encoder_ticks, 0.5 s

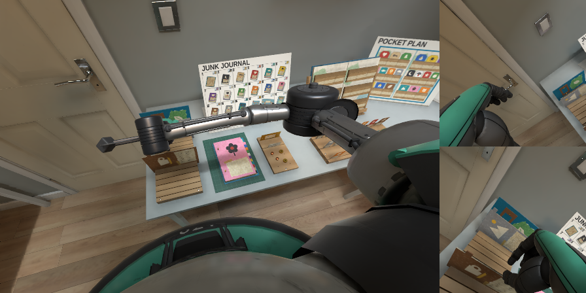R joints 68 15 -90 108 26 -93 91, 413 76 150, 6 0 -100, 100 0 6, 3, tips 15 34 124, 16 60 126, 7 43 74, -10 41 66, -21 39 59. L joints 104 70 -57 116 86 -102 43, 407 275 507, 0 0 -100, -100 0 0, 96, tips 15 12 123, 21 -106 124, 4 -106 125, -13 -107 122, -28 -104 102. Torso joints 358. Base. Head -14 54. Camera 83 -17 578, 54 -14 -83, -25 -97 1
2827,2221,1026,3279,2348,993,3083,3,15,34,124,16,60,126,7,43,74,-10,41,66,-21,39,59,3228,2842,1394,3363,3029,890,2537,96,15,12,123,21,-106,124,4,-106,125,-13,-107,122,-28,-104,102,358,0,0,2048,1886,2665

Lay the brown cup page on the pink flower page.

2818,2215,1013,3266,2332,1008,3091,2,16,33,124,16,60,126,7,43,73,-10,41,66,-21,39,59,3229,2841,1395,3362,3029,889,2537,96,15,12,123,21,-106,124,4,-106,125,-13,-107,122,-28,-104,102,357,0,0,2048,1886,2665
